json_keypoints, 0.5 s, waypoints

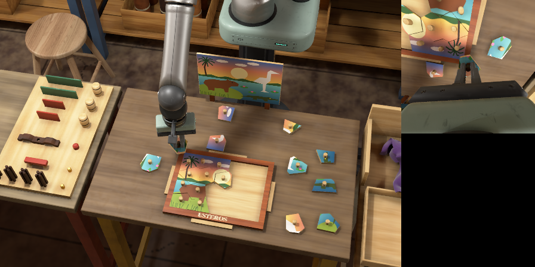R 589 -128 69, 0 0 -100, 28 -96 0, 11. Base. Camera 1502 222 1480, -55 -17 -81, -22 97 -5
{"arm": {"points": [589.0, -127.5, 188.7, 584.6, -112.7, 68.7, 593.2, -142.3, 68.7]}, "base": [0.0, 0.0, 0.000]}

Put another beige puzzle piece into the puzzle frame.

{"arm": {"points": [648.1, -58.4, 186.8, 638.2, -49.5, 66.7, 659.4, -68.1, 66.8]}, "base": [0.0, 0.2, 0.000]}
